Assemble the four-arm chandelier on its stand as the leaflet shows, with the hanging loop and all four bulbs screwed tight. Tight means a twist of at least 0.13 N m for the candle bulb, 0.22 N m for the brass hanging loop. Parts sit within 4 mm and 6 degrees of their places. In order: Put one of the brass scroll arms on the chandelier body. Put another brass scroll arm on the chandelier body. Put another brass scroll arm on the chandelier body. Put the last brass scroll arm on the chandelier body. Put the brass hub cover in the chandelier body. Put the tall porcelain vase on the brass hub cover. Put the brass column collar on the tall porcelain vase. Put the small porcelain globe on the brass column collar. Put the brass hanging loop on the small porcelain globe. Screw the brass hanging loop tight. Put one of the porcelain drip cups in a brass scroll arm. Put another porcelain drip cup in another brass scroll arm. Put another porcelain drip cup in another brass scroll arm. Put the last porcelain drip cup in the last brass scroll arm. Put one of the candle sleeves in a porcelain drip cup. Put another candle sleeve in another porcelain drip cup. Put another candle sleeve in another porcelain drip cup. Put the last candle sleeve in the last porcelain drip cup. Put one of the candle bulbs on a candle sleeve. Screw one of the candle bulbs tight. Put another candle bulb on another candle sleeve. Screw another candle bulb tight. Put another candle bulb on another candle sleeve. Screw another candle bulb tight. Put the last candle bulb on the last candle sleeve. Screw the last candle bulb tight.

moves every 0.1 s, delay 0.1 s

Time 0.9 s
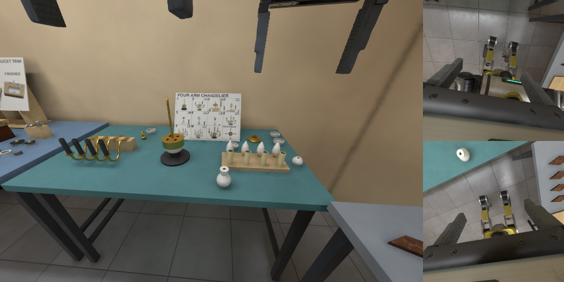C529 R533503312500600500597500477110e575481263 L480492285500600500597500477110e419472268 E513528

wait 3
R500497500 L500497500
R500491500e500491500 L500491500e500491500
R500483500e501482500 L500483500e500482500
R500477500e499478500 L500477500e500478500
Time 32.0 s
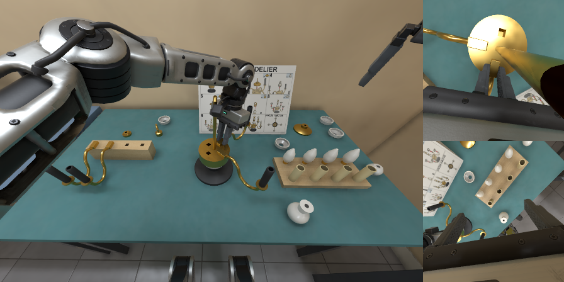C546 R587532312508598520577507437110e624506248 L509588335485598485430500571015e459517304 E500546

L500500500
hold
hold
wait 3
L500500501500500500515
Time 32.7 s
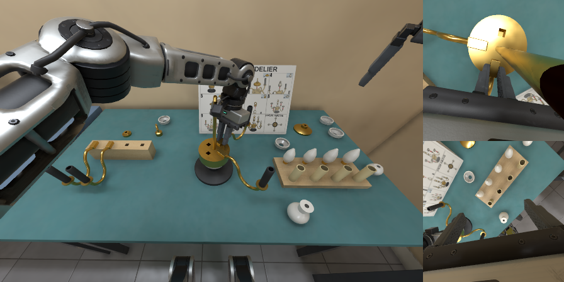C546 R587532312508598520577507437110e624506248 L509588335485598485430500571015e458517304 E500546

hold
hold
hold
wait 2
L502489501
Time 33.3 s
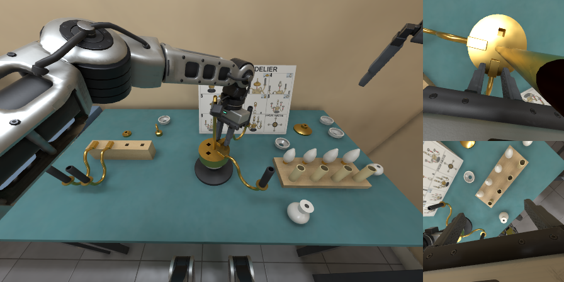C546 R587532312508598520577507437110e624506248 L509588335485598485430500571030e459517304 E500546

L504477504
L509470508
L511468512500500499515
L504468516500505499500
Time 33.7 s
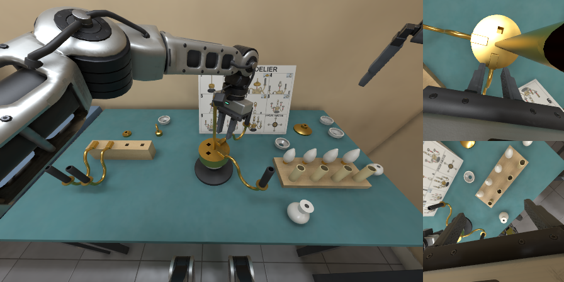C546 R587532312508598520577507437110e624506248 L511580337485598485430500571030e461514303 E500546

L491472519501511498500
L470484519501519496500
L451495518501526495500
L444500516501529495500
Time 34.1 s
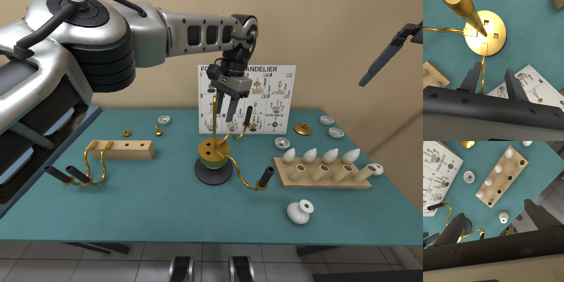C546 R587532312508598520577507437110e624506248 L506568345486598489443501582045e460511302 E500546

L444500516501530496500
L444500516501530497500
L444501516502529497500
L444501516502529498500e457498491
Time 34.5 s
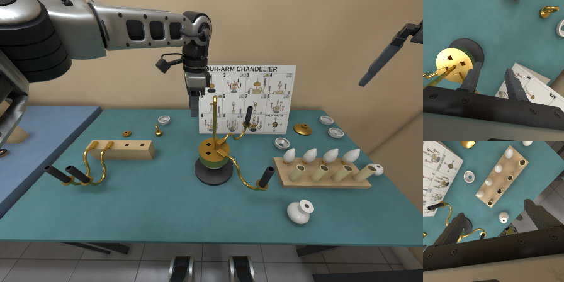C546 R587532312508598520577507437110e624506248 L481568352489599496485502599045e436508303 E500546

L444500515502530498500
L443501513502530499500
L442503510502530500500
L443505505503531500500
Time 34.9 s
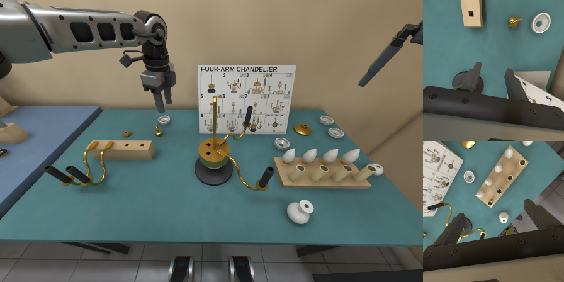C546 R587532312508598520577507437110e624506248 L456569359492600504529499596045e417509299 E500546

L443507501503531500500
L443509496503530501500
L444511492504530502500
L446513487504529503500e463509468
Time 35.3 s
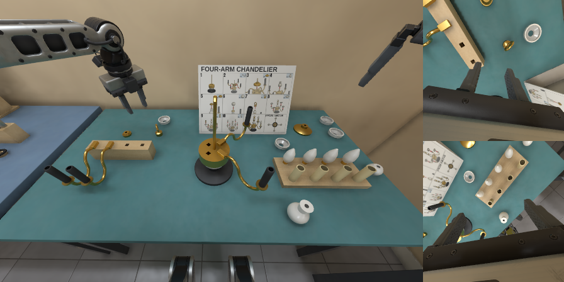C546 R587532312508598520577507437110e624506248 L430572359496599511569495572045e399513289 E500546

L447514482503528503500e466508465
L449515478503528503500
L451517476504526503500
L455517476504524504500
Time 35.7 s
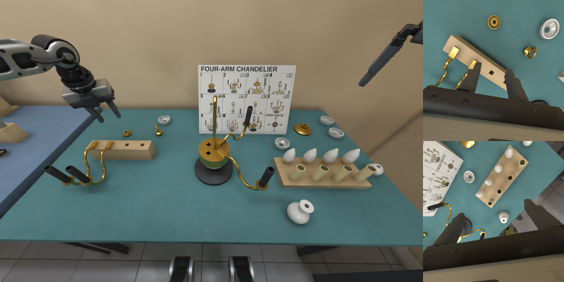C546 R587532312508598520577507437110e624506248 L407578352498598519593495535045e383518274 E500546

L460515477503522504500
L470511482502516503500
L481507489502510502500
L491503495501505501500
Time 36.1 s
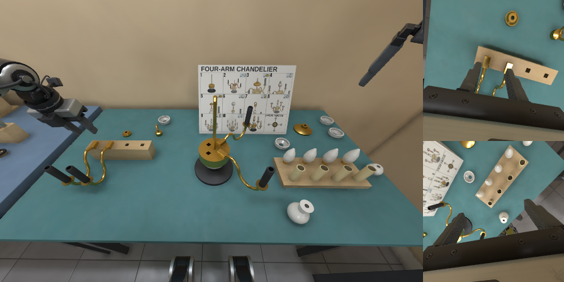C546 R587532312508598520577507437110e624506248 L389584342500597524600499504045e375524259 E500546

L497501498
hold
hold
L500509501500500500488
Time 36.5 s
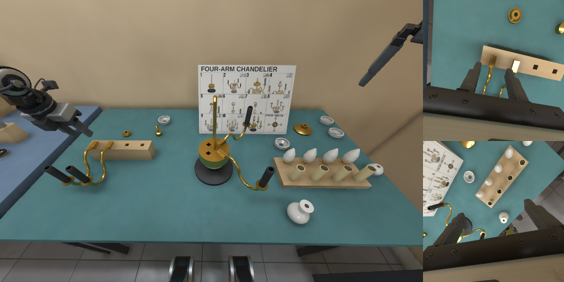C546 R587532312508598520577507437110e624506248 L387585341501597525600500499045e374525256 E500546

L500519501
L499526501
L499527502499500501500
L500524501
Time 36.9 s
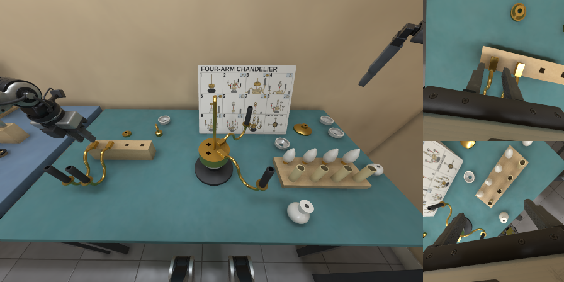C546 R587532312508598520577507437110e624506248 L387594341500597525600500499033e374526257 E500546

L500518501
L500509500
hold
hold
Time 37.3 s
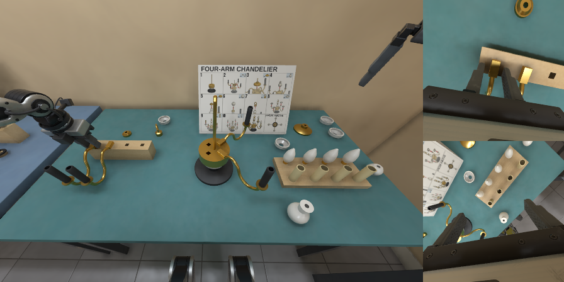C546 R587532312508598520577507437110e624506248 L387600342500597524600500499033e375528260 E500546

L500500500500500500467
hold
hold
hold
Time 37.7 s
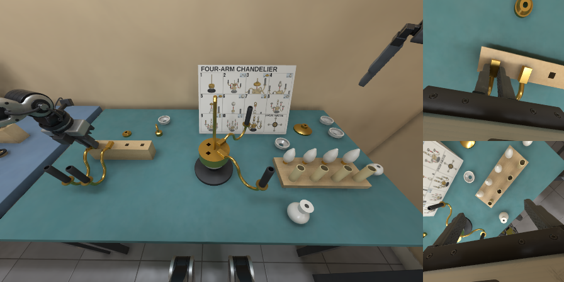C546 R587532312508598520577507437110e624506248 L387600341500597524600500499015e375528260 E500546

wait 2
L500490500
L500479500e499492495
L500469499e499490496
L500463499
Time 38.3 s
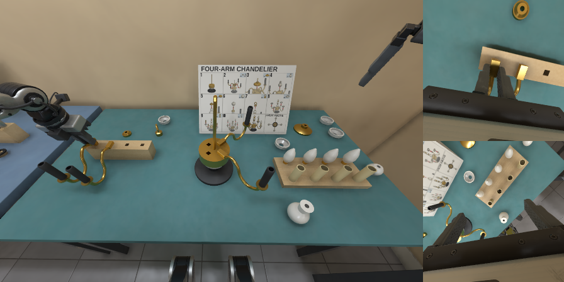C546 R587532312508598520577507437110e624506248 L387594341500597524600500499015e374526259 E500546

L501454499
L504446499500501500500
L514446497500504500500
L526452494499506500500
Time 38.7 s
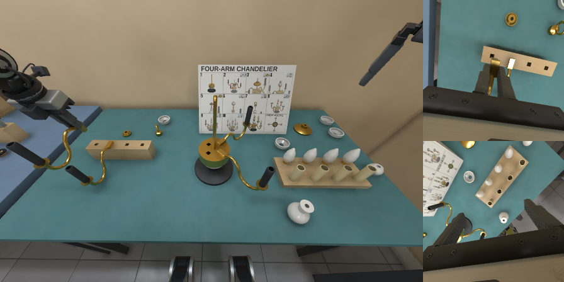C546 R587532312508598520577507437110e624506248 L388572341500597525600500498015e374522256 E500546

L540463491499509500500
L550474488499511500500e504488506
L555485487499512500500e505488508
L558493486499513500500e507489512
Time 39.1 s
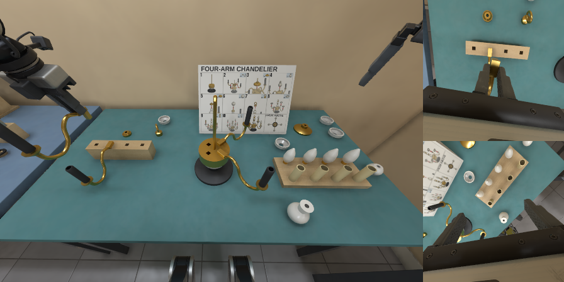C546 R587532312508598520577507437110e624506248 L407558336503597524599501484015e375518258 E500546

L558498485499514500500e508491514
L558500484499514500500e510490517
L558502484499513500500e513489520
L558503484499513500500e516489523
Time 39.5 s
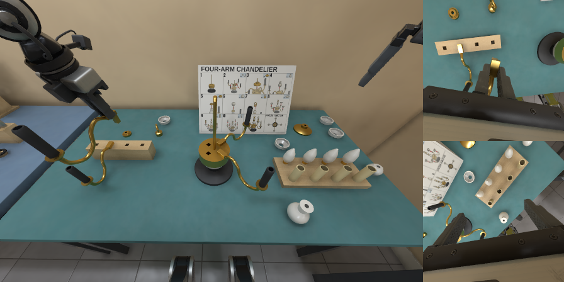C546 R587532312508598520577507437110e624506248 L432557329507597522593502464015e379513264 E500546

L558504484499513499500e519489525
L557506483498513499500e522488527
L557507483499513500500e526489529
L557509483499514500500e530491530
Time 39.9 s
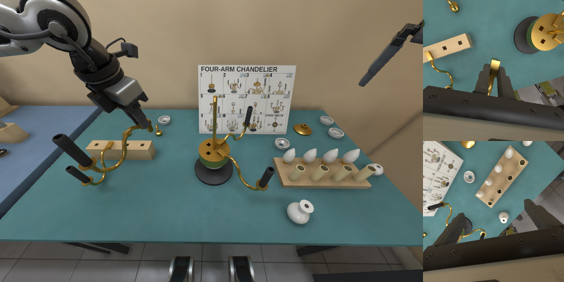C546 R587532312508598520577507437110e624506248 L458560322511598519584501446015e387508275 E500546

L555511483499513500500e533492529
L553514485499512499500e537496529
L545517494499509499500e534501526
L535521503500506500500e530505522
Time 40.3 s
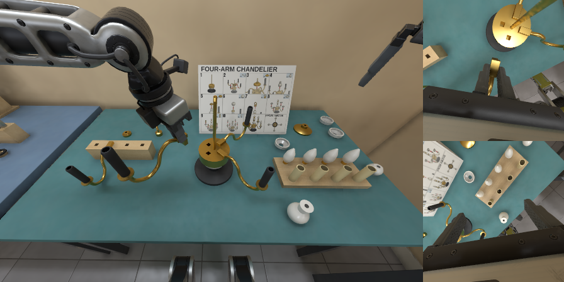C546 R587532312508598520577507437110e624506248 L482565315514598515573500431015e402504288 E500546

L526524510500503500500e526509518
L520525513
L515521513
L510515510
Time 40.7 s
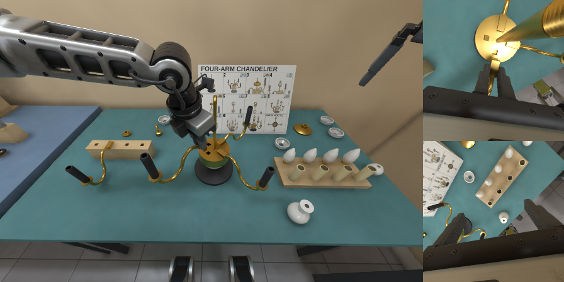C546 R587532312508598520577507437110e624506248 L493576319515598514570500428015e414508297 E500546

L505508506500501500500
hold
L500499500500500500500
hold
hold
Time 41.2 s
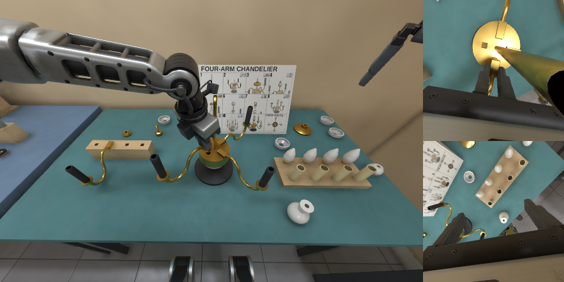C546 R587532312508598520577507437110e624506248 L495579322515598515570500428015e417510299 E500546

L500501500500499501500
L500503499
L500505499
L500505499
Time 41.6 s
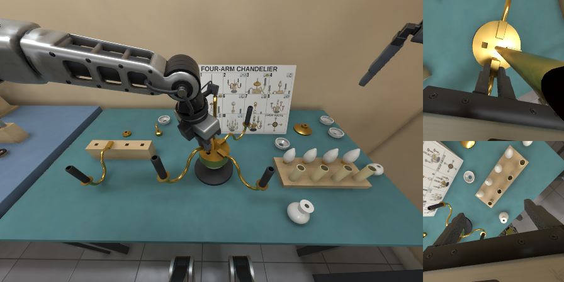C546 R587532312508598520577507437110e624506248 L495579322515598515570501429015e418510299 E500546

L500505499
L500505500
L499505500
L499505500
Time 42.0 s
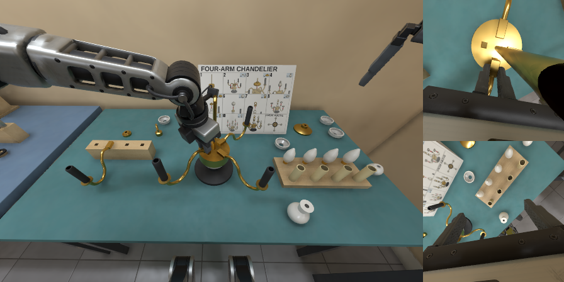C546 R587532312508598520577507437110e624506248 L495582321515598515570501429015e418512300 E500546

L500506500
L500505500
L500505500
L500505500
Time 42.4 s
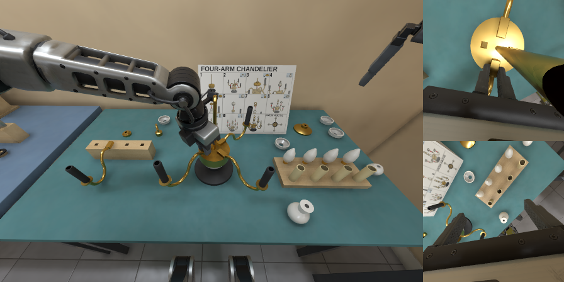C546 R587532312508598520577507437110e624506248 L495584321515598515570500429015e418513300 E500546

L500505500
L500505500
L500505500
L500505500
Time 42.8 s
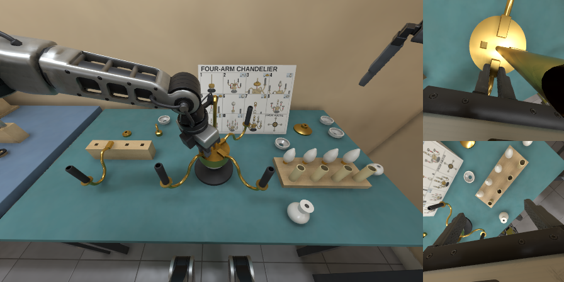C546 R587532312508598520577507437110e624506248 L495587322515598515570500429015e418514300 E500546

L500505500
L500504500
L500504500
hold
L500500500
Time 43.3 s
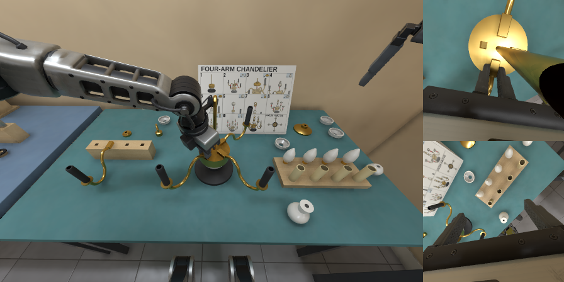C546 R587532312508598520577507437110e624506248 L495588322514598515570501429015e418515301 E500546

hold
hold
hold
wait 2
L500500500500500500515
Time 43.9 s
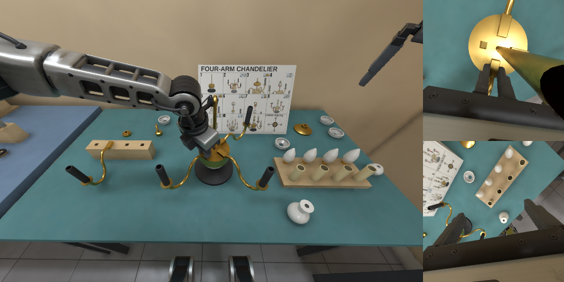C546 R587532312508598520577507437110e624506248 L495588322515598515570500429015e418515301 E500546

hold
hold
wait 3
L498490498
L496479496
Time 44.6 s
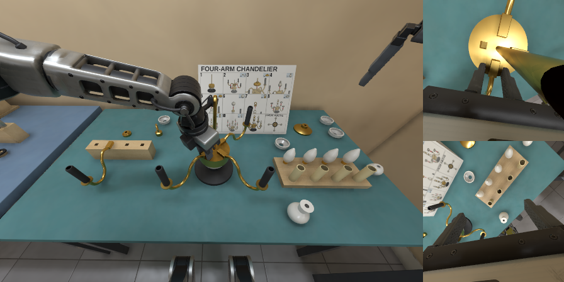C546 R587532312508598520577507437110e624506248 L495588322515598515570500429030e418515301 E500546

L492472492
L488469490500499500515
L483470489
L476475491499497501500
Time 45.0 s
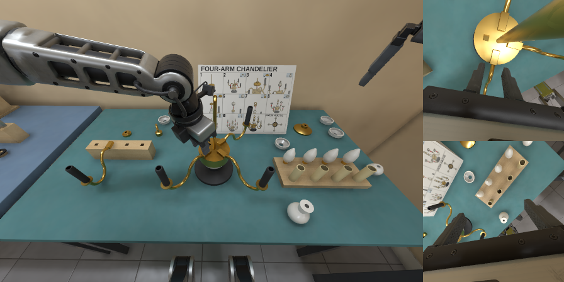C546 R587532312508598520577507437110e624506248 L491576318515598515571501429045e413509297 E500546

L464488500499493501500
L453500509500489500500e465503477
L448508514500487500500e464507475
L448510515500486500500e467512475
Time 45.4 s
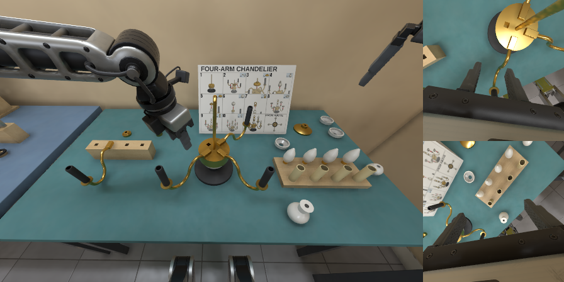C546 R587532312508598520577507437110e624506248 L476570318513598516577501437045e400508288 E500546

L447511516500486501500e471513475
L447511516500486501500e473512474
L447510516501486500500e478511475
L447510516501486500500
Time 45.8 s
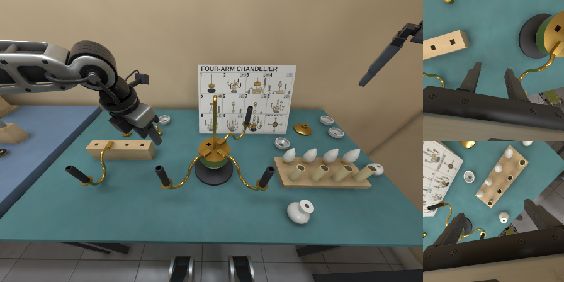C546 R587532312508598520577507437110e624506248 L453575325509598519589501455045e387513277 E500546

L447510516501486500500
L447511516501486500500
L447511516501486500500
L448510516501486500500
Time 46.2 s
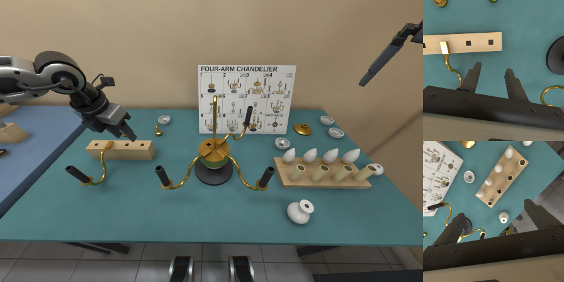C546 R587532312508598520577507437110e624506248 L429580332505598521597500475045e379519266 E500546

L451510515501487500500
L456509514501489500500
L468506510501492500500
L480503506501494501500e499498497
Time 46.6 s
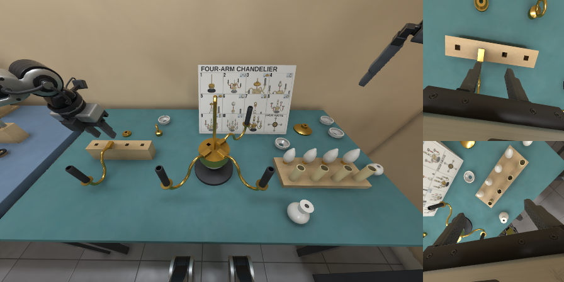C546 R587532312508598520577507437110e624506248 L407584339502597523600500494045e376523261 E500546

L491501503501497501500
L497500501
hold
hold
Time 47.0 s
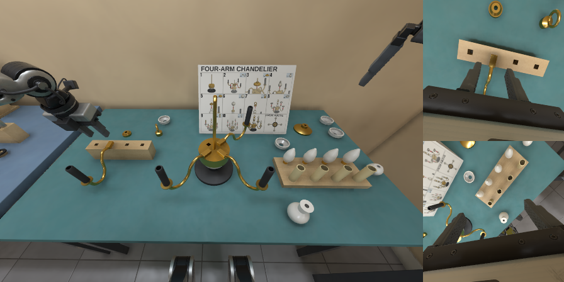C546 R587532312508598520577507437110e624506248 L402585340500597524600500499045e375522260 E500546

L501509501500500500488
L501518501
L501525502
L501527502
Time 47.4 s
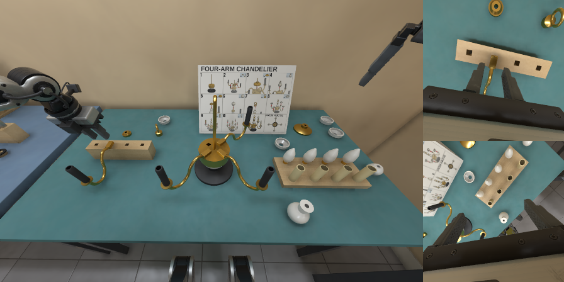C546 R587532312508598520577507437110e624506248 L402589341500597524600500499033e376523261 E500546

L500524501
L500517501
L501509500
hold
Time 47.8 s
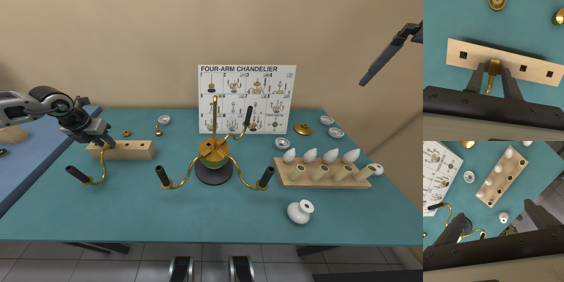C546 R587532312508598520577507437110e624506248 L402599341500597524600500499033e376526263 E500546

L500500500
L499500500500500500467
hold
hold
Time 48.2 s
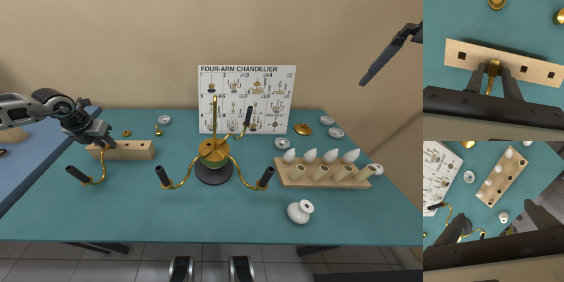C546 R587532312508598520577507437110e624506248 L402600341500597524600500499025e377526264 E500546

hold
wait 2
L501491500
L501480499
L500470499
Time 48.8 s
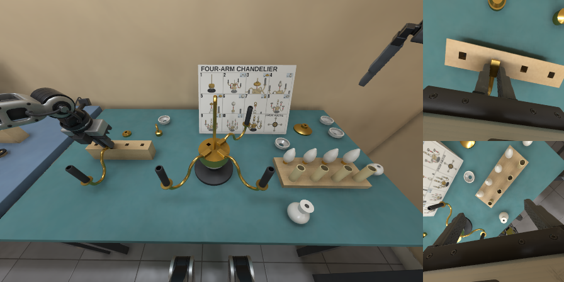C546 R587532312508598520577507437110e624506248 L402599341500597524600500499015e376526263 E500546

L500467500500497499500
L501470502500486499500
L501476505499476499500e505488508
L502484505499470499500
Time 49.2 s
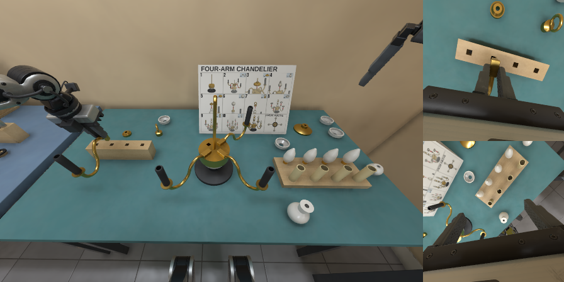C546 R587532312508598520577507437110e624506248 L402585341498597525600499509015e376523261 E500546

L502491504500468499500
L503495501500468499500
L505495499499468499500
L507495497499467499500
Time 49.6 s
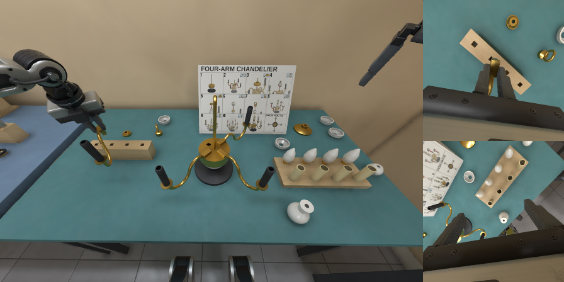C546 R587532312508598520577507437110e624506248 L403581343489597521585498553015e378520266 E500546

L508495495499467499500e508492511
L509495493499467499500
L512494492499467499500
L515495491499468499500
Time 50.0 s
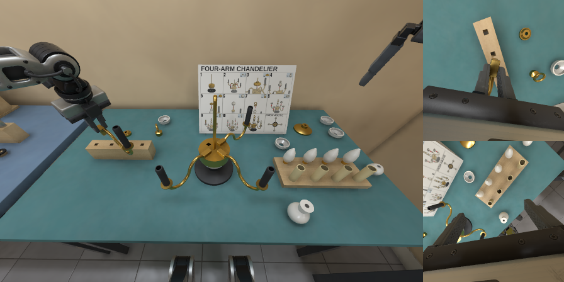C546 R587532312508598520577507437110e624506248 L407578341482597513548498588015e382517271 E500546

L517495490499468499500
L519495490500467499500
L521495490500467499500
L524494490499467499500e511492511
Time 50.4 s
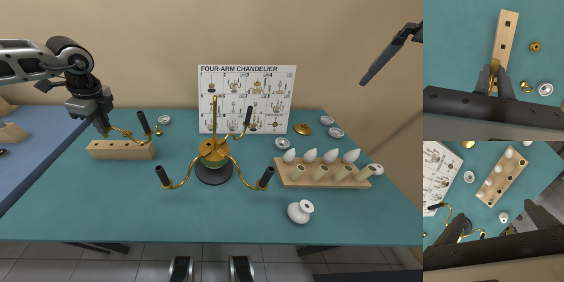C546 R587532312508598520577507437110e624506248 L414576337479598502500498600015e386515276 E500546

L527494491500467498500e512492512
L529494492500467499500e512493511
L531495492499467499500
L533495494499467499500
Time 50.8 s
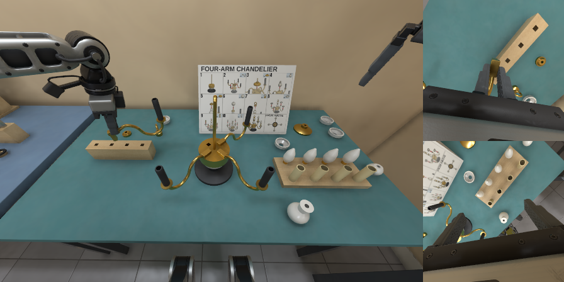C546 R587532312508598520577507437110e624506248 L426574333482598491451499587015e391512281 E500546

L534494496500468499500
L536494498500468499500
L538494500500467499500
L539495502500467500500
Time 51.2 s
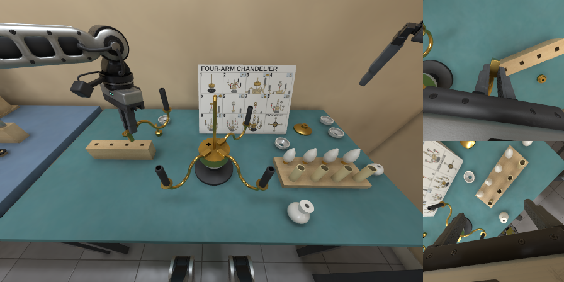C546 R587532312508598520577507437110e624506248 L441571331489598483415500553015e398510287 E500546

L540494504500467500500e522492513
L541494507500467499500
L541493509501467499500
L540494511500467500500
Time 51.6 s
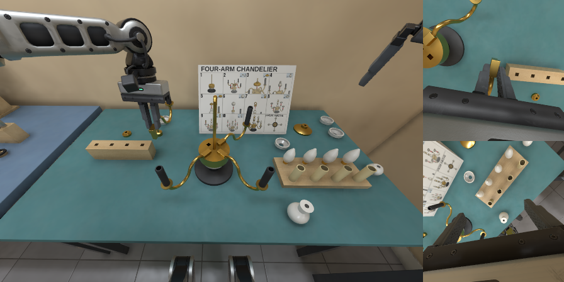C546 R587532312508598520577507437110e624506248 L458569332499598479400500505015e408508293 E500546

L540494514500468500500
L540495516500468500500
L538497516500469500500
L536506510501474500500
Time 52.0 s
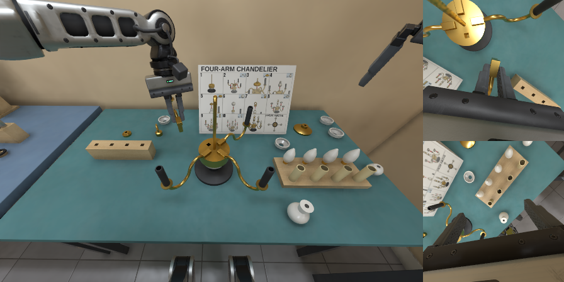C546 R587532312508598520577507437110e624506248 L476567338509598481410500456015e420507299 E500546

L532514501501481500500
L526520493500489500500
L520522488500495500500
L514520488501498500500
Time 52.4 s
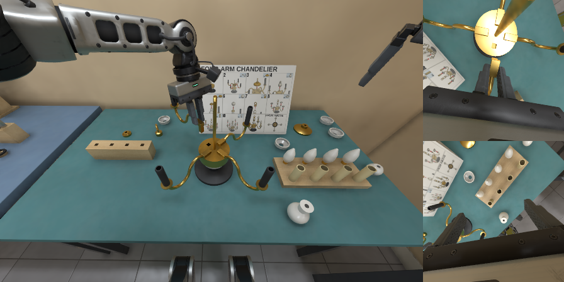C546 R587532312508598520577507437110e624506248 L491572339515598484427500432015e428508302 E500546

L509515490
L505508495
hold
hold
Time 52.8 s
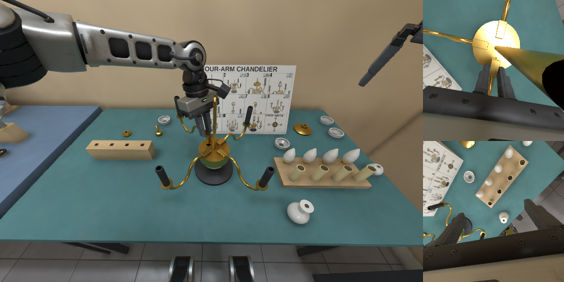C546 R587532312508598520577507437110e624506248 L495579335515598485428500430015e429510303 E500546

hold
L499500500
L499501499e500497499
L499503499e501497499
L499504500
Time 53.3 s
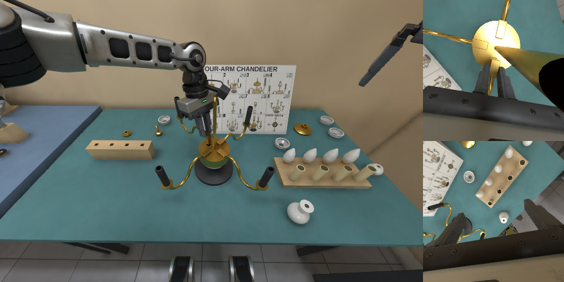C546 R587532312508598520577507437110e624506248 L495579335515598485428500430015e429510302 E500546

L500505500
L500505500
L500505500
L500505500
